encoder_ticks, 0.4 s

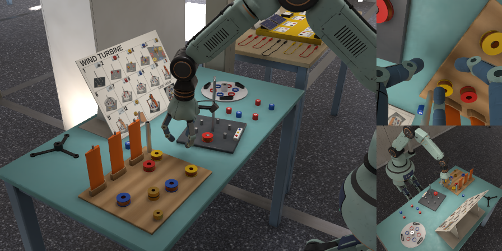R joints -13 33 92 -9 42 -70, 523 105 80, 7 -5 -100, 3 100 -5, 48, tips 0 -32 147, 28 16 146, -27 16 147. Torso joints 230. Base. Camera -2 970 713, 44 -75 -50, -86 -50 0
1904,2419,3100,1948,2529,1256,48,0,-32,147,28,16,146,-27,16,147,230,0,0,2048

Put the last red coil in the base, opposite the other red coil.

1872,2448,3047,1956,2546,1108,47,0,-32,147,28,16,146,-27,16,147,230,0,0,2048
